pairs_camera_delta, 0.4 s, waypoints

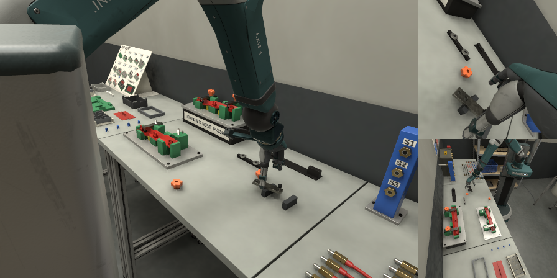R 175 99 737, 5 93 37, 59 -32 74, 69, tips 16 -11 124, 15 103 124, 6 43 74. Base. Camera 445, 3 -91 -42

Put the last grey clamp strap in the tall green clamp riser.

position x=+5 y=+2 z=-5 rotation rx=+0.1 ry=-0.1 rz=-0.1 grip=-12 thumb thumb_x=-1 thumb_y=+11 thumb_z=+1 index index_x=+0 index_y=-11 index_z=+1 middle middle_x=+0 middle_y=+0 middle_z=-1 | base forward=+0 left=+0 turn_left=+0.0
